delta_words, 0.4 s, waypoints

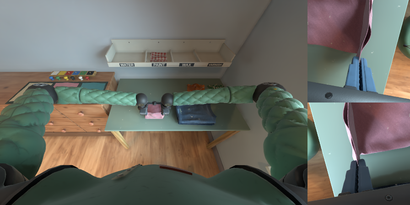R 72 730 455, -10 99 13, -9 -14 99, 2. L -63 731 455, 10 99 13, -9 14 -99, 2. Base. Head 0 52. Camera 1621, 0 79 61, 100 0 0

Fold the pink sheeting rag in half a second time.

R down 1 away 50 tipnear 12 close 2 L down 1 away 52 tipnear 12 close 2 B500500500
